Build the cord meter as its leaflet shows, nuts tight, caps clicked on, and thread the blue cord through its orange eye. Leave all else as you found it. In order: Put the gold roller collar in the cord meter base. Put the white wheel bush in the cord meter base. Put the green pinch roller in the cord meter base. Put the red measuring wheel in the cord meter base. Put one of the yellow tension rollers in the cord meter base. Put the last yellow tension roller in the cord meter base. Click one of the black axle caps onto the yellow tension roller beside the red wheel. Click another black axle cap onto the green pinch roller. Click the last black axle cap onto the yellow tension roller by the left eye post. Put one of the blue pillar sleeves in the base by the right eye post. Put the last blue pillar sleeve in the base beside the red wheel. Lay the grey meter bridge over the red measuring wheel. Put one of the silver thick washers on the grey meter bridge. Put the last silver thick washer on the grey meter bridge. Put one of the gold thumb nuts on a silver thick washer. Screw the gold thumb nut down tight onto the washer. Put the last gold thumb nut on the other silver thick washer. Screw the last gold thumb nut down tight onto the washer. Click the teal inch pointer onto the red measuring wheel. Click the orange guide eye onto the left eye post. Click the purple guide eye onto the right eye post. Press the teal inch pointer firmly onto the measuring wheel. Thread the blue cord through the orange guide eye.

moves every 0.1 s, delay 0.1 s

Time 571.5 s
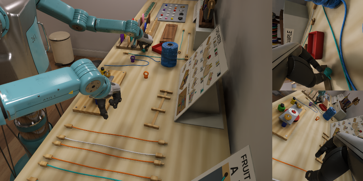C536 R478622391500600500546500589025t515519624i515575625m507543574e411568327 L509652571484583554404500471000t515464624i516442625m506456574e422601546

L500502500
Li500499500
L500502500
hold
L499502500
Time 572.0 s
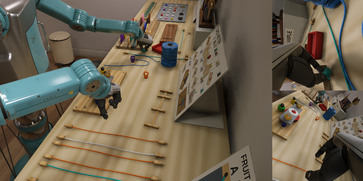C536 R478622391500600500546500589025t515519624i515575625m507543574e411568327 L509653571484583554404500472000t515464624i516443625m506456574e422601546

hold
Li499498501
L500500501
Li499497501
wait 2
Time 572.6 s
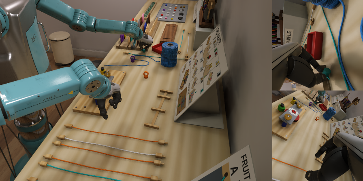C536 R478622391500600500546500589025t515519624i515575625m507543574e411568327 L509653571484583554404500472000t515464624i516443625m506456574e422601546

hold
hold
L500500500i499496501
L501500499
hold
L501500498
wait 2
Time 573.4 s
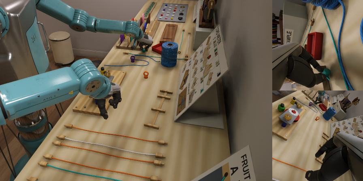C536 R478622391500600500546500589025t515519624i515575625m507543574e411568327 L509653570484583554404500471001t515464624i516441626m506456574e422601546

hold
L500501500
Li500499499
L500501500i500500499
hold
L500501500i500501500
Li500501500
L500501500
Li500501500
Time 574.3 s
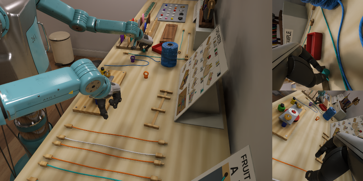C536 R478622391500600500546500589025t515519624i515575625m507543574e411568327 L509653570484583554404500471001t515464624i516441625m506456574e422601546

L500501500
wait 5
L500501500
hold
L500501500
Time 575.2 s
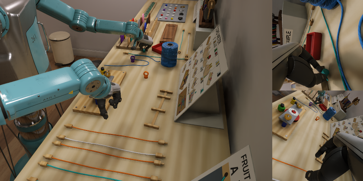C536 R478622391500600500546500589025t515519624i515575625m507543574e411568327 L509654570484583554404500471000t515464624i516442625m506456574e422601545

L499501499
L498501499
L498502500
L497502500
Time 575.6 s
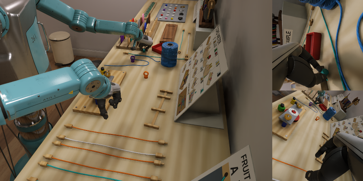C536 R478622391500600500546500589025t515519624i515575625m507543574e411568327 L509654570484583554404500472000t515464624i516441625m506456574e422602545

L497501499
L497501499500500500500i500501500
L497501500
L497501500
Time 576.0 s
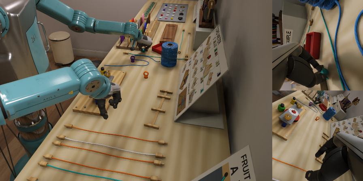C536 R478622391500600500546500589025t515519624i515575625m507543574e411568327 L508654570484583554404500472001t515464624i516441626m506456574e421603546

hold
L497502499i500502500
L497501499
L496501500
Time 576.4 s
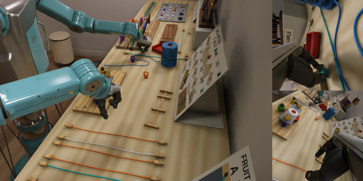C536 R478622391500600500546500589025t515519624i515575625m507543574e411568327 L507654569484583554404500472001t515464624i515440626m506456574e420603547

L496502500
L497502499i500503499
L497501499
hold
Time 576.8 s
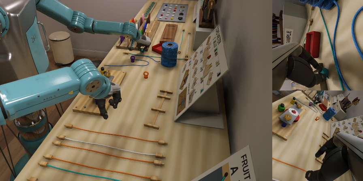C536 R478622391500600500546500589025t515519624i515575625m507543574e411568327 L506654569484583554404500472001t515464624i516441626m506456574e419604547

hold
Li500502499
hold
hold
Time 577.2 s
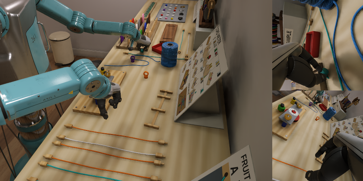C536 R478622391500600500546500589025t515519624i515575625m507543574e411568327 L506654569484583554404500472000t515464624i516442625m506456574e418604547

hold
hold
L499501501500501500500t500506500i500495499
L500500501500503500500t500504500i500496499
L500500501500504500500t500508500i499490500
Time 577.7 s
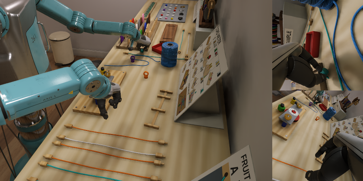C536 R478622391500600500546500589025t515519624i515575625m507543574e411568327 L506654569484583554404500472000t515465624i516442625m506456574e418604548

L501499501500504500500
L501499501500504500500t500504500i499495501
L501499501500504500500i500500501
L500500501500505500500
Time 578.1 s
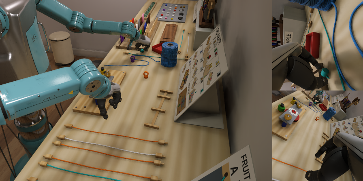C536 R478622391500600500546500589025t515519624i515575625m507543574e411568327 L506654569488583555402500478014t515473624i515432625m506456574e417605549

L500501501500505500500i500501500
hold
hold
hold
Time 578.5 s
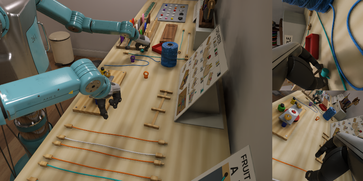C536 R478622391500600500546500589025t515519624i515575625m507543574e411568327 L506654570491583556401500484014t515473624i515433625m506456574e415605551

L500500501
L500501501
L500502501
L500503500
L500503499
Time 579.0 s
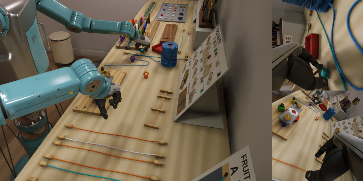C536 R478622391500600500546500589025t515519624i515575625m507543574e411568327 L506654570491583556401500484014t515473624i515433625m506456574e415605551

L500503499
hold
L500502500
L501502500
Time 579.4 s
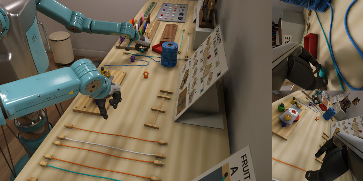C536 R478622391500600500546500589025t515519624i515575625m507543574e411568327 L506655570491582556401500483014t515473624i515433625m506456574e415605551

L501502500
L500501500
hold
L500501500
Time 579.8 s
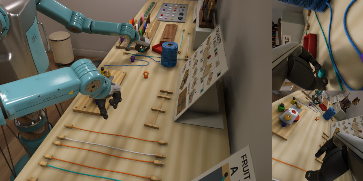C536 R478622391500600500546500589025t515519624i515575625m507543574e411568327 L506656570491583556401500484014t515473624i515433625m506456574e416605550

L500501500
L500501500
L500501500
hold
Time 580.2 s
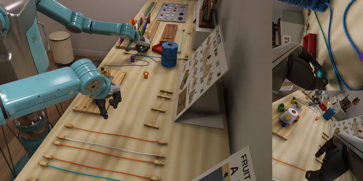C536 R478622391500600500546500589025t515519624i515575625m507543574e411568327 L506656570491583556401500484014t515473624i515433625m506456574e416605550

L500501500
L500501500
hold
L500501500
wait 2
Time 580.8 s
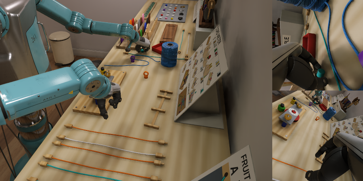C536 R478622391500600500546500589025t515519624i515575625m507543574e411568327 L506657570491582556401500484014t515473624i515433625m506456574e416605550

L500500500500497500500
L500500499500495500500
L501500499500494500500
L501500500500494500500
